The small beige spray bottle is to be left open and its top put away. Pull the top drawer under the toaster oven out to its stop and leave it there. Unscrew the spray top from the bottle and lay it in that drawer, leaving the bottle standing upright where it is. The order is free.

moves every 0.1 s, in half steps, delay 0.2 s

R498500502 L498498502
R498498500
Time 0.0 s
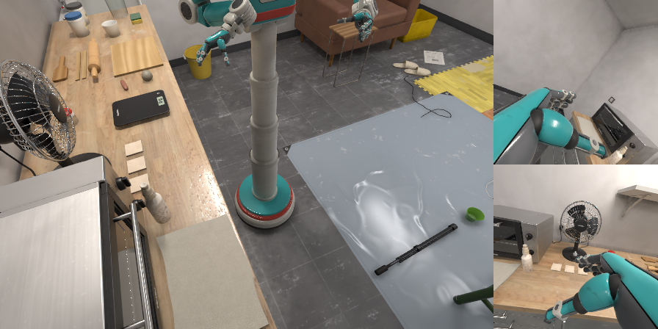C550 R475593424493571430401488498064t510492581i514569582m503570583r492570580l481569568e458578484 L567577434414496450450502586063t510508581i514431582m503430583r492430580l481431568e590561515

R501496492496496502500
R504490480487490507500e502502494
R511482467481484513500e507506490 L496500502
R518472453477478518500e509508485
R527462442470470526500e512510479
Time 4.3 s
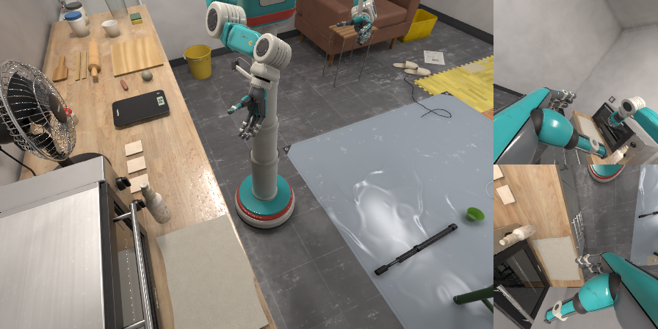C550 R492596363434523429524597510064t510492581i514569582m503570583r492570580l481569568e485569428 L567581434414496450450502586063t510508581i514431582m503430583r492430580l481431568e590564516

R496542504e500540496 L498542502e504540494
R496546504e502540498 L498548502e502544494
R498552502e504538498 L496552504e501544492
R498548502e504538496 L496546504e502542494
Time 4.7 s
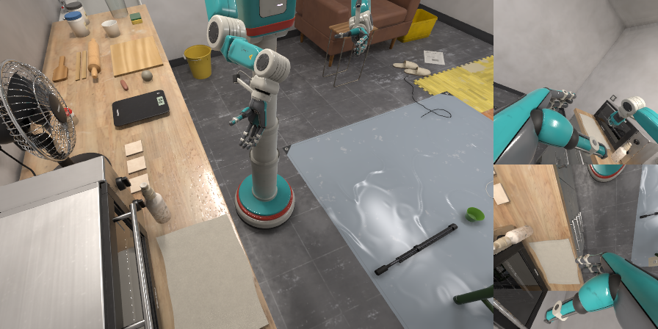C550 R492605363434523429524597510064t510492581i514569582m503570583r492570580l481569568e485577428 L567590434414496450450502586063t510508581i514431582m503430583r492430580l481431568e591572515

R498542504e502540496 L498542502e502542494
R498540504e500540496 L498540502e502542496
R498540504e500540496 L498540502e502540496
R496540502e502540496 L498540502e504540496
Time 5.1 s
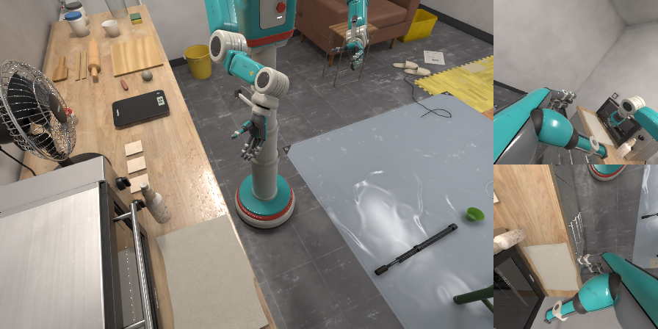C550 R492615363434523429524597510064t510492581i514569582m503570583r492570580l481569568e485586428 L567600434414496450450502586063t510508581i514431582m503430583r492430580l481431568e591581515

R496542502e502540496 L498542502e502542496
R498544502e502540496 L496544502e502542496
R498540504e502540496 L496540502e502542496
R496538504e500540498 L498538504e502540496
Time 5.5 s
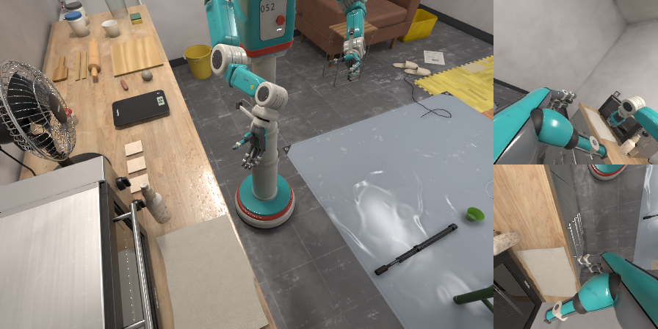C550 R492625362434524429524597510064t510492581i514569582m503570583r492570580l481569568e485596428 L567610434414496450450502586063t510508581i514431582m503430583r492430580l481431568e591590514

R496538504e500540496 L498538504e502538496
R498542502e502540496 L498542502e502542494
R498542502e502542496 L498542502e502542496
R498544502e502542496 L498542502e502544496
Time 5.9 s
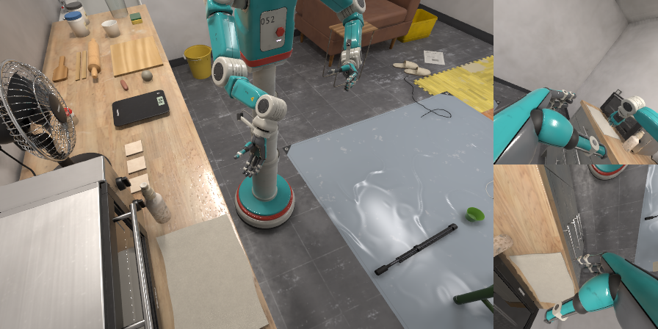C550 R492633363434524429524597510064t510492581i514569582m503570583r492570580l481569568e484605428 L567618434414496450450502586063t510508581i514431582m503430583r492430580l481431568e592598514

R498542504e500542496 L498542502e502542496
R498540504e502542496 L498540502e502542496
R496540502e502542496 L498538502e502540496
R498542502e502542496 L496542502e502542496
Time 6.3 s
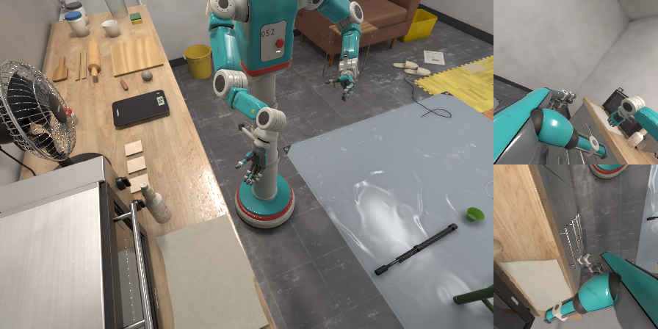C550 R492643363434524429524597510064t510492581i514569582m503570583r492570580l481569568e484614427 L567628434414496450450502586063t510508581i514431582m503430583r492430580l481431568e592607514

R498542502e500542496 L496542502e502542496
R498540504e500542496 L498540502e502542496
R498542504e502542498 L498542504e502542496
R498542502e502542496 L498542504e502542496
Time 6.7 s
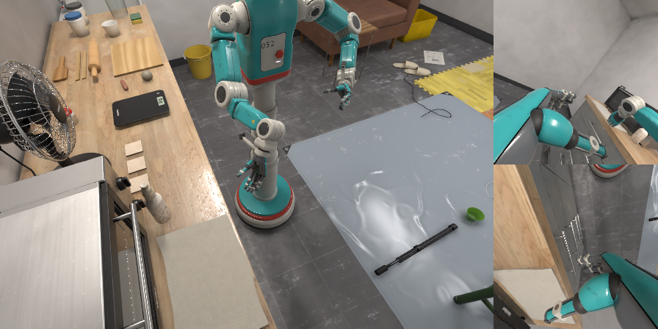C550 R492651362434523429524597510064t510492581i514569582m503570583r492570580l481569568e483623427 L567636434414496450450502586063t510508581i514431582m503430583r492430580l481431568e593616513

R498544502e502542496 L498542502e502544496
R496540502e500542496 L498540502e502542496
R496540504e500542496 L498542502e502542494
R498538504e500542496 L498540502e502540496
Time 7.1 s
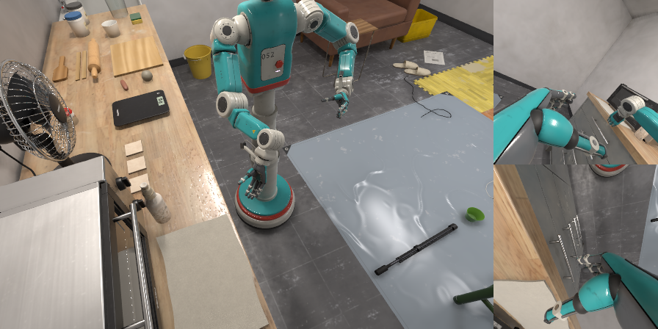C550 R492661362434524429524597510064t510492581i514569582m503570583r492570580l481569568e483633427 L567646434414496450450502586063t510508581i514431582m503430583r492430580l481431568e593624513

R498540502e500542496 L498538502e502540496
R498540502e500542496 L498540502e504540496
R498542502e500542496 L498542502e502542494
R498542502e500542496 L498540502e502542496
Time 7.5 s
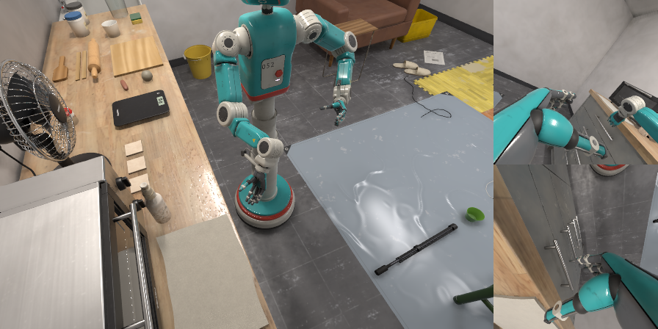C550 R492670363434523429524597510064t510492581i514569582m503570583r492570580l481569568e482642426 L567655434414496450450502586063t510508581i514431582m503430583r492430580l481431568e593633513

R498542502e500542496 L498540502e502542496
R498542502e500542496 L498542502e502542496
R498540502e500542496 L498540502e502540496
R498540502e500542496 L498540502e504540496
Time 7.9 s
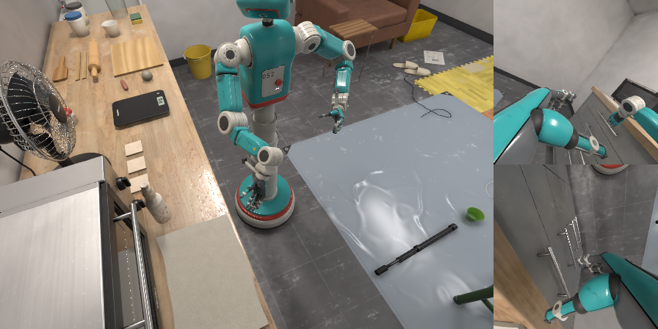C550 R492678362434524429524597510064t510492581i514569582m503570583r492570580l481569568e482652426 L567663434414496450450502586063t510508581i514431582m503430583r492430580l481431568e594641513

R498542504e500544496 L498540502e504540496
R498540504e498544496 L498540502e504540496
R498534502e498542494 L498534502e504538496
R498526502e498538494 L498528502e506532498
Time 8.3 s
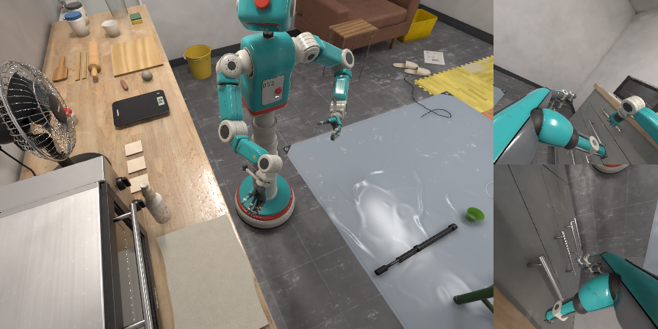C550 R492687363434524429524597510064t510492581i514569582m503570583r492570580l481569568e481661425 L567672434414496450450502586063t510508581i514431582m503430583r492430580l481431568e594650512

R498520502e498528494 L498520504e504524498
R498514502e500516496 L498514504e504514496
Re500506496
hold
